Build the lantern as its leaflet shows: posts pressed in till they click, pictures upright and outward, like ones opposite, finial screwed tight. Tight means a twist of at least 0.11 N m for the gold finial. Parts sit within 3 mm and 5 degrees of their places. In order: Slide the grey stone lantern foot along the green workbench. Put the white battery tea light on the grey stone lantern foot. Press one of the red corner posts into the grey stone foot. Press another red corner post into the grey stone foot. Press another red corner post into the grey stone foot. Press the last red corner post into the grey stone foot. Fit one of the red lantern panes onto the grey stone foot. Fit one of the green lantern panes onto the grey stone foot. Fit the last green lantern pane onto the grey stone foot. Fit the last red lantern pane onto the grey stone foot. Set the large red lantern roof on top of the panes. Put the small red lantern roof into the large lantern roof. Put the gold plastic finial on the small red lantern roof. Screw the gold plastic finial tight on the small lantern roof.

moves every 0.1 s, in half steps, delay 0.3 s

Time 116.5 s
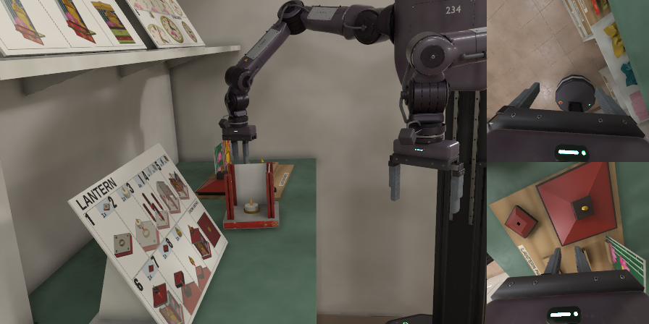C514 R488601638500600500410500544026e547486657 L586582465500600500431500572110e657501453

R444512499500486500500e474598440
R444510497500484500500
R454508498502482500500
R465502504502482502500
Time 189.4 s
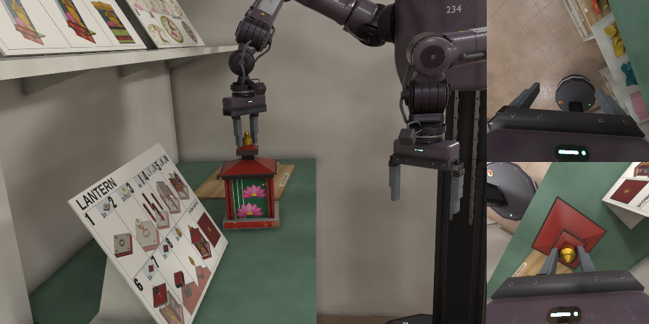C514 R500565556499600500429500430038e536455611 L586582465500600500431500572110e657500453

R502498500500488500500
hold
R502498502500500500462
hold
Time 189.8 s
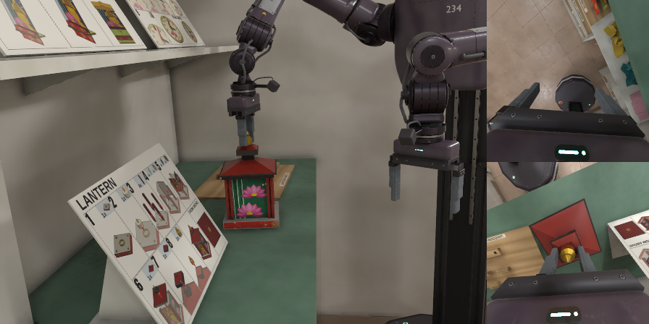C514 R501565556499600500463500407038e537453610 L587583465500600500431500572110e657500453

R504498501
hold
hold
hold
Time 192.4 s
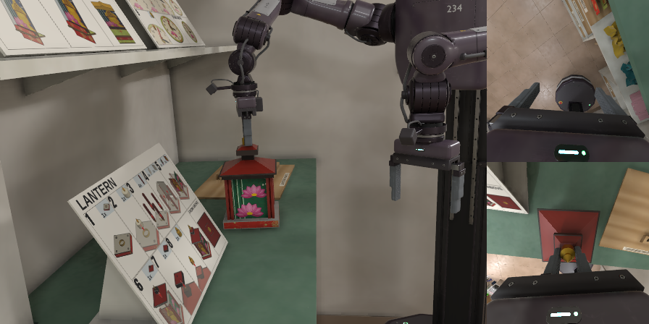C514 R501565555500600500523500597027e532466617 L587582465500600500431500572110e657500453

R497500506500606502500
R497498506500608502500e499498492
R497498506500608502500
R497498504500606502500e501496492
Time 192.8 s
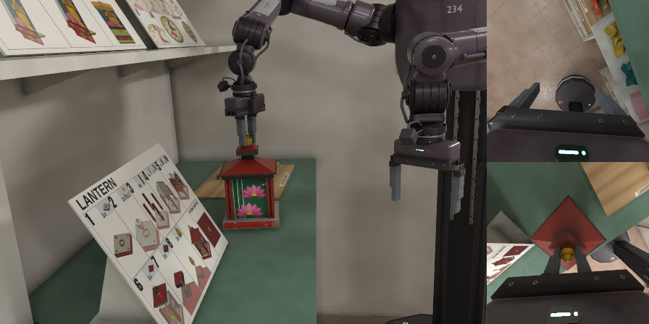C514 R501565555500600500581500559027e532466617 L587582465500600500431500572110e657500453

R499498504500606502500
R500498502500608502500e499498490
R500498502500608502500
R500498502500606502500e497506494
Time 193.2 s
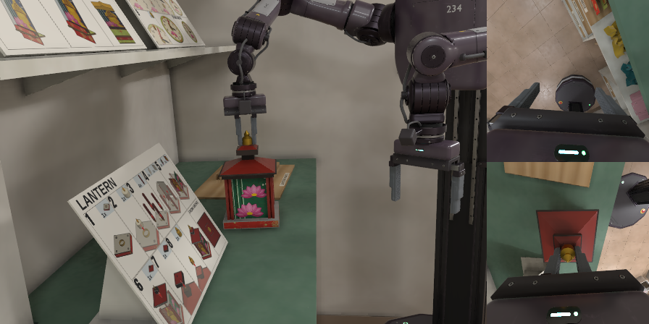C514 R501565555500600500596500472027e532466618 L587582465500600500431500572110e657500453

R502498502500604502500e499500492
R502498502500588502500
R502498502500568502500
R502498502500538502500
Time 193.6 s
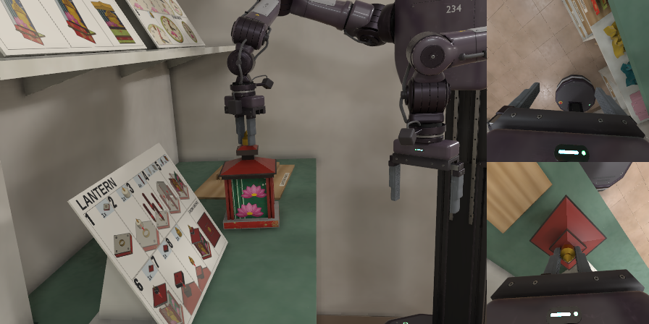C514 R500565555500600500554500416027e532466618 L587582465500600500431500572110e657500453

hold
R504498501500502500500
hold
hold
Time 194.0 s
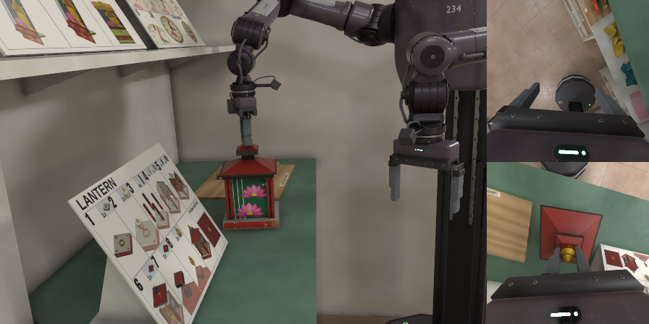C514 R500565556499600500516500401027e532467618 L587582465500600500431500572110e657500453

R504498501500500500515
R504498501500500500511
hold
hold
hold
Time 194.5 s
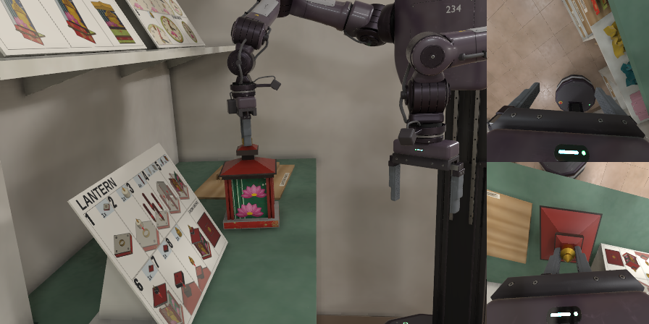C514 R500565556499600500515500401027e532467618 L587582465500600500431500572110e657500453

hold
R502498500500494500500
R502498500500472500500
R504498501500446502500
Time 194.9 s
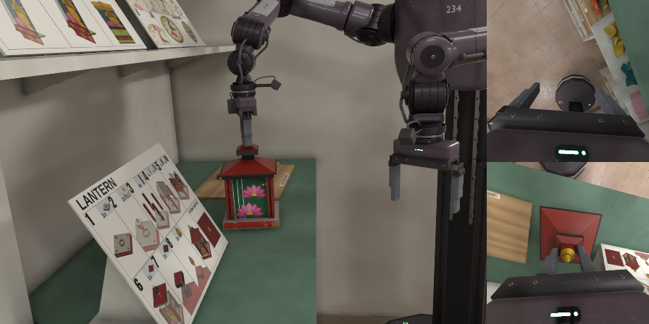C514 R501565556499600500516500401038e532467618 L587582465500600500431500572110e657500453

R504498503500420502500
R504496503502402500500
R504498503502394500500
R502498500500392500500
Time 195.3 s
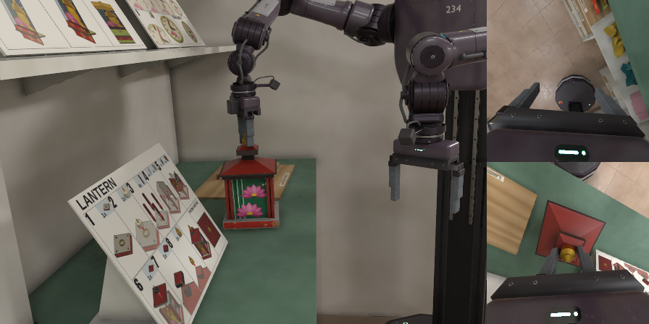C514 R500565556499600500559500420038e533465618 L587582465500600500431500572110e657500453

R504498501500394500500
R504498501502394500500
R504498501502392500500
R502498500500392500500
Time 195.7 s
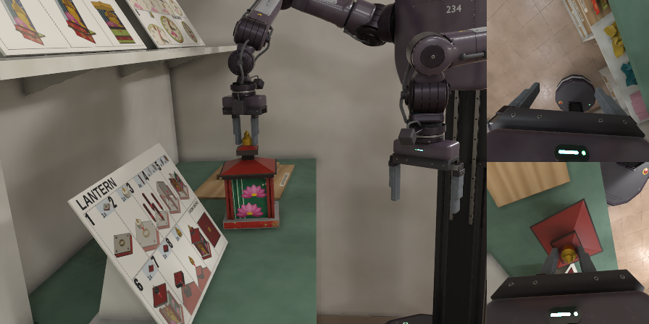C514 R501565556499600499598501478038e534460615 L587582465500600500431500572110e657500453

R502498500500394500500e502494488
R504498503500394502500e499502492
R504500503500392500500e499502492
R502498500502392500500e497504492
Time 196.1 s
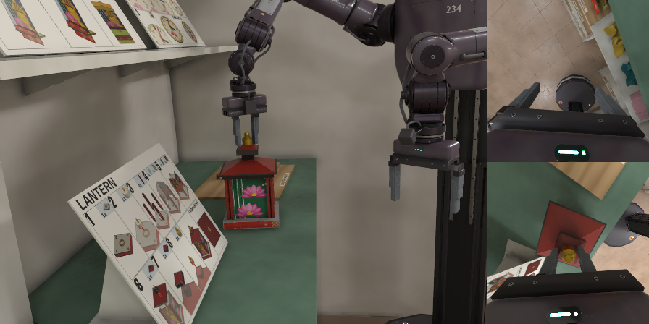C514 R501565556500600500577500564038e536456612 L587582465500600500431500572110e657500453

R502498500500392500500e497502490
R502498502500394500500e497504494
R502498500500394502500e499502492
R504498501500392502500e499502490
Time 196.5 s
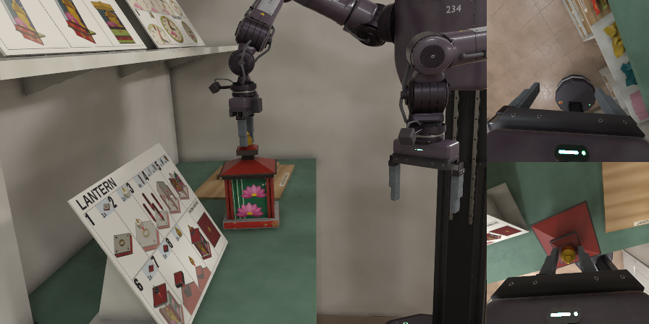C514 R501565556500600500515500599038e536456612 L586582465500600500431500572110e657500453

R504498501502392500500e497504492
R504496501502392500500e497502490
R502498500500392500500e497504492
R502498500500394500500e499502492
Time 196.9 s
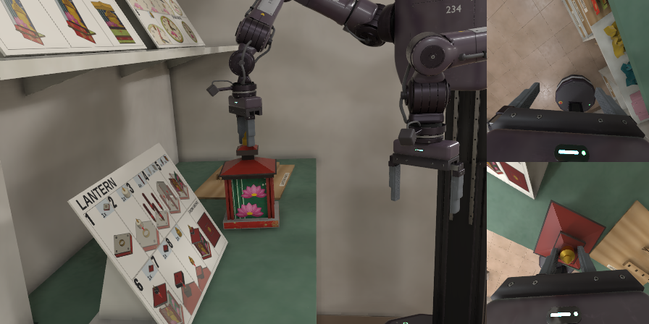C514 R501565556499600500439499579038e536456612 L587582465500600500431500572110e657500453

R504498501500394500500e499502492
R504498501500392500500e497504492
R504498501502392500500e497502490
R504498503502392500500e497504492
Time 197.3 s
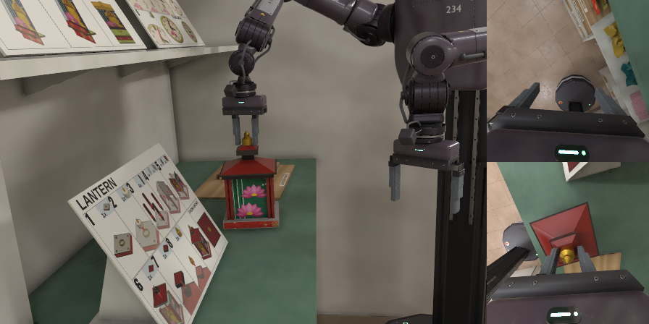C514 R501565556499600500400499499038e536456612 L587582465500600500431500572110e657500453

R504498501500394500500
R502498500500396500500e507488481
R502496500502410500500
R504498503502432500500
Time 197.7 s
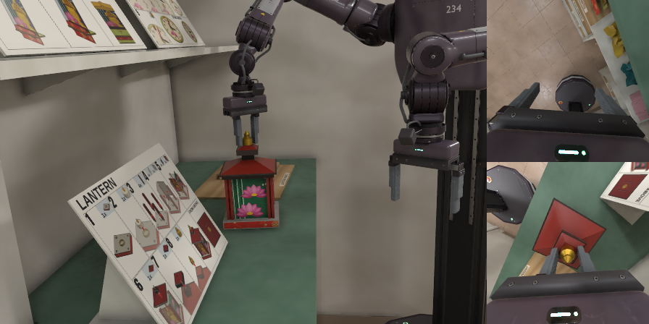C514 R501565556499600500425500434038e536456612 L587582465500600500431500572110e657500453

R502498502500462500500
hold
R502498500
R502498500500500500462
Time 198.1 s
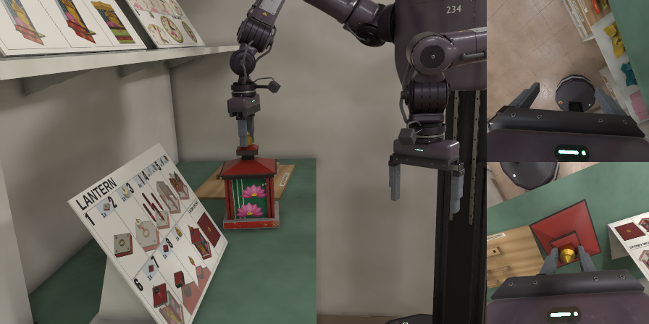C514 R501565556499600500468500405038e538452609 L587582465500600500431500572110e657500453

hold
hold
R504498501
hold
hold
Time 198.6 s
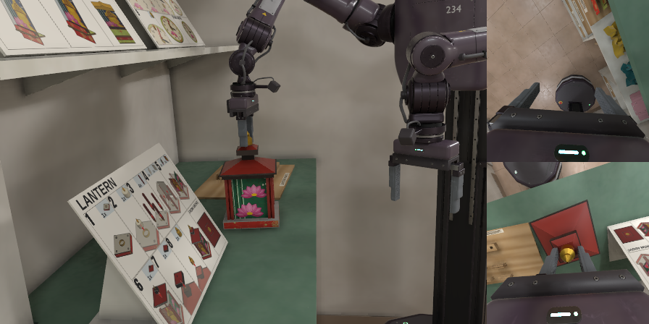C514 R500565556499600500468500405036e538452609 L587582465500600500431500572110e657500453

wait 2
R504500501500506500500
R504500501500528500500
R504498503500554500500
R504500503500580500500
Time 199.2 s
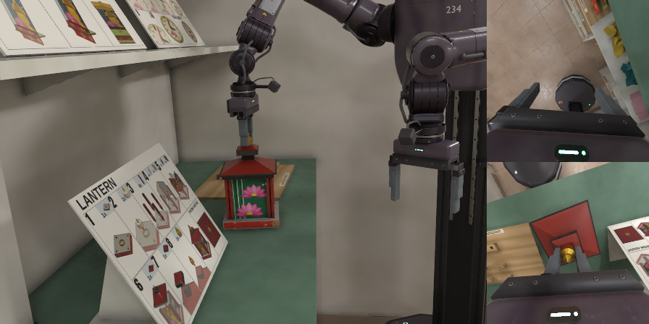C514 R501565556499600500467500406027e538452609 L587582465500600500431500572110e657500453

R502500500498598500500e484528514
R502498500498604502500
R500498500500606502500
R500498500500606502500
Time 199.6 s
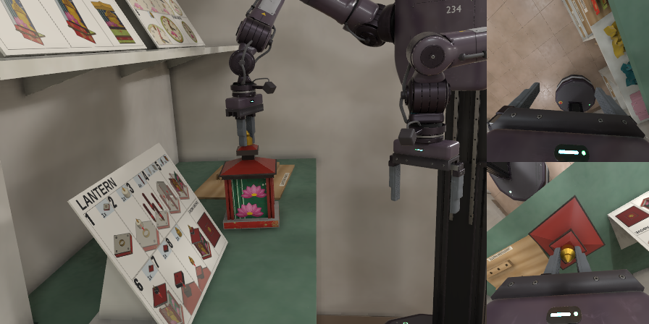C514 R501565556500600500421500438027e536456612 L587582465500600500431500572110e657500453

R502498498498606502500e489528509
R500498500498606502500
R500498500500606502500
R500498500500606502500
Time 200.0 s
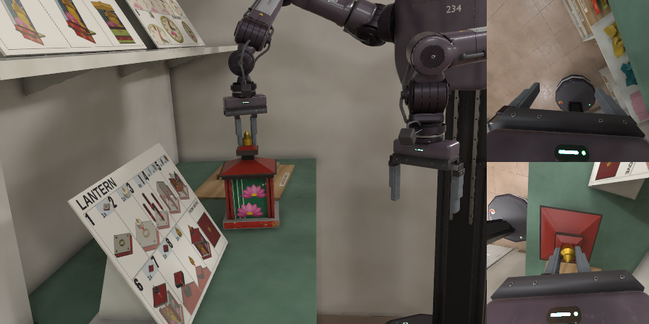C514 R501565556500600501400500504027e534461615 L587582465500600500431500572110e657500453

R500498500500608502500
R498498500500606502500
R498498502500606502500
R498498502500606502500e499498492
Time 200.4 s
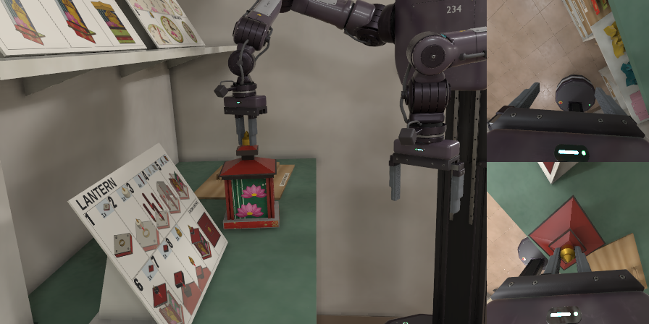C514 R501565556500600500442500581027e533465617 L587582465500600500431500572110e657500453

R500498502500606502500
R499500504500606502500e501494490
R497500504500608502500
R497500504500608502500e499500494
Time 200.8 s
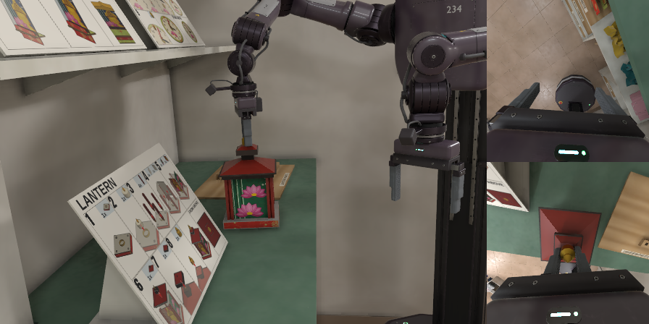C514 R501565556501600500508500600027e532466618 L587582465500600500431500572110e657500453

R499498504500606502500
R499498504500606502500e499498492
R499498504500606502500
R499498504500606502500e499500492
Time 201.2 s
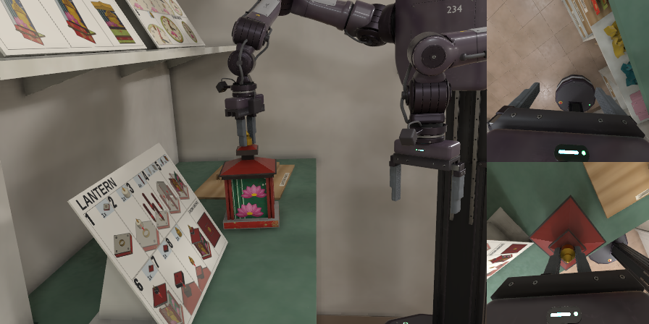C514 R501565555500600500578500562027e532466618 L587582465500600500431500572110e657500453

R500498502500606502500e500496486
R500498502500606502500
R502498502500606502500e500496488
R502498502500606502500
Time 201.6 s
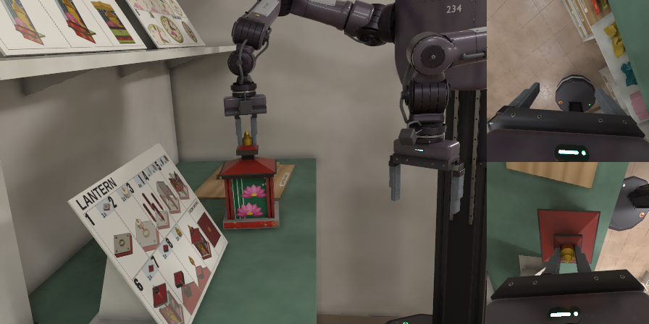C514 R501565556500600499599500486027e532466618 L587582465500600500431500572110e657500453

R502498502500604502500
R502498502500588500500
R502498500500568500500
R502498500500538500500
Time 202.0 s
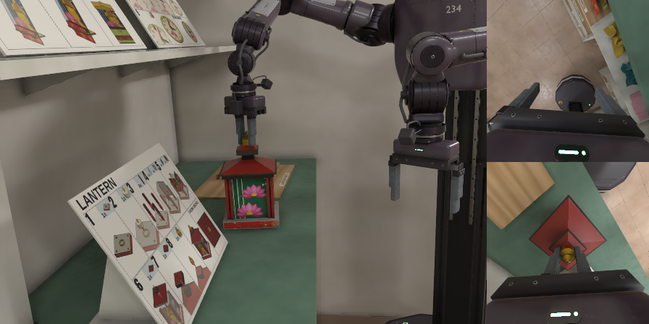C514 R501565556499600500559500419027e532467618 L587582465500600500431500572110e657500453

R502498500500512502500
hold
hold
R502496500500500500514
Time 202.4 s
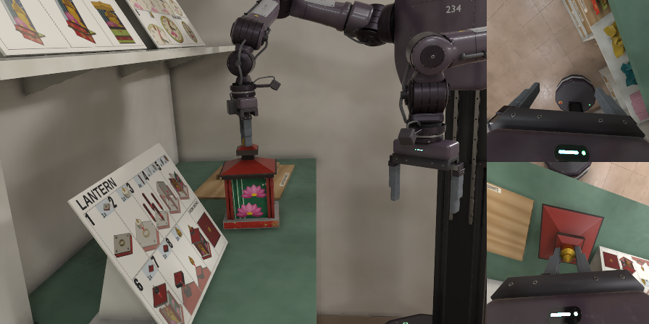C514 R500565556500600500521500402027e532468618 L587582465500600500431500572110e657500453

R504496501500500500511
hold
hold
R504498501500496500500
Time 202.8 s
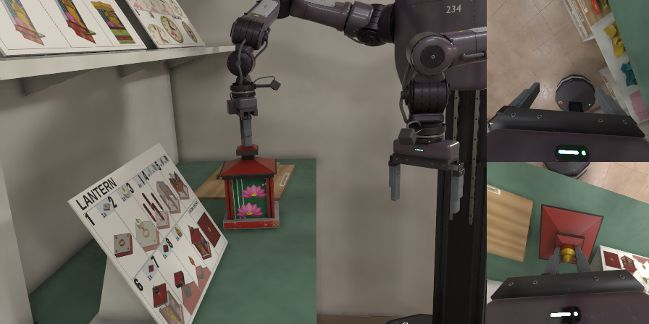C514 R500565556500600500520500402027e532468618 L586582465500600500431500572110e657500453

R504500501500474500500
R504500501500446500500
R504498503500420502500
R502496500500402502500
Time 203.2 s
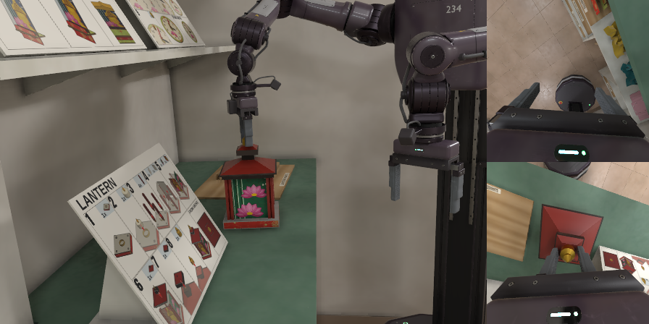C514 R501565556500600500529500404038e532468618 L587582465500600500431500572110e657500453

R504496501502396500500
R504498501502394500500e502486482
R504498501500394500500
R504500503500394500500
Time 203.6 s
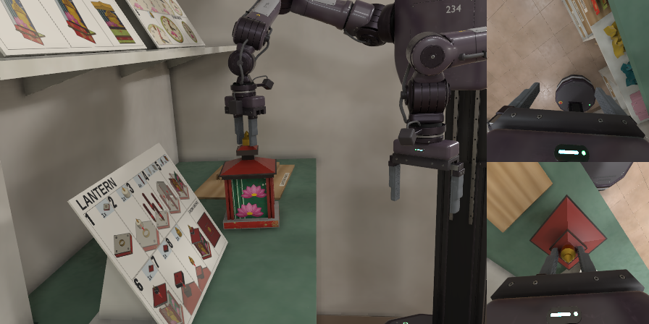C514 R501565556499600500583501444038e533464617 L587582465500600500431500572110e657500453

R504498501500394500500
R504496501502394500500
R502496500502394502500
R502498500500394502500e507486481
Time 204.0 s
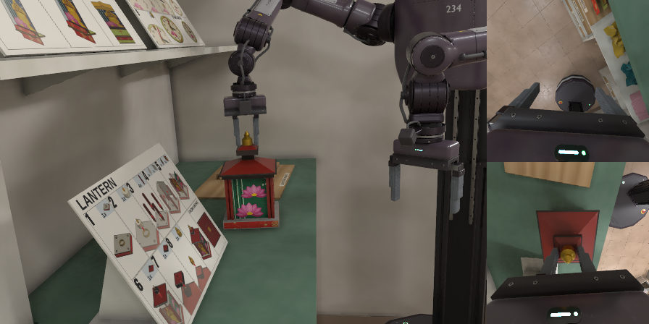C514 R501565556500600500595500532038e534460615 L587582465500600500431500572110e657500453

R502498500500394500500e502498488
R502500502500394500500e497504492
R502498502500394500500e497502490
R502498502502394500500e497504492
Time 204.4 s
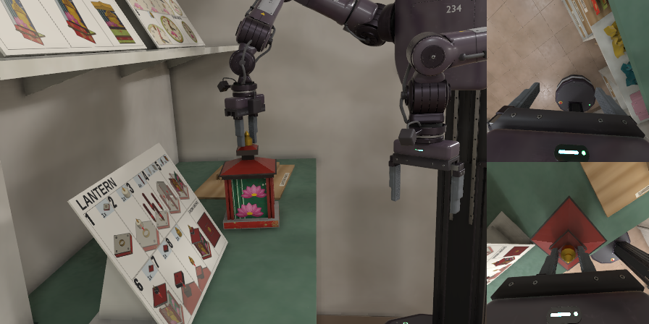C514 R501565556499600500552500586038e536456612 L587582465500600500431500572110e657500453

R502498500502394500500e499502492
R504498501500394500500e499502492
R504498501500394500500e499502494
R504498501500394500500e499502492
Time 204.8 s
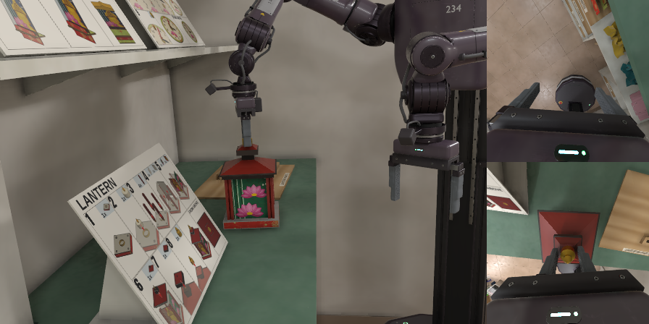C514 R501565556500600500464500593038e536456612 L587582465500600500431500572110e657500453

R502498500500394500500e497504494
R502498500500394500500e497502492
R504498501500394500500e497502492
R504498501502394500500e497506494
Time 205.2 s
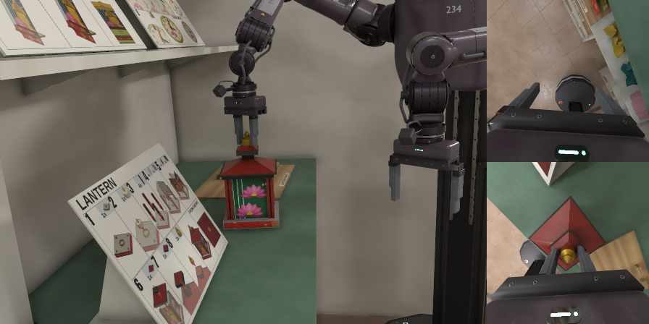C514 R501565556500600500408500538038e536456612 L587582465500600500431500572110e657500453

R504498501502394500500e499502490
R502498502500394500500e499502492
R502498500500394500500e501496490
R504498503500396500500
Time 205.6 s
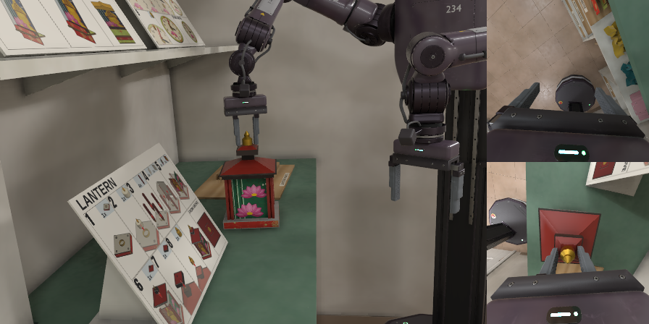C514 R501565556499600501408500460038e536456612 L587582465500600500431500572110e657500453

R504498501500412500500
R504498501500432500500
R504498501502462500500
R502498500
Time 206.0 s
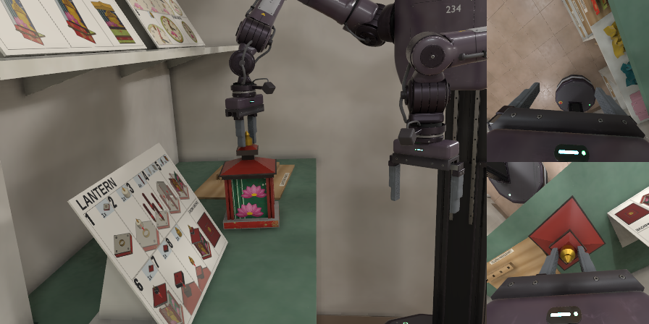C514 R501565556499600500457500410038e537454610 L587582465500600500431500572110e657500453

hold
R502498500498500500462
hold
hold
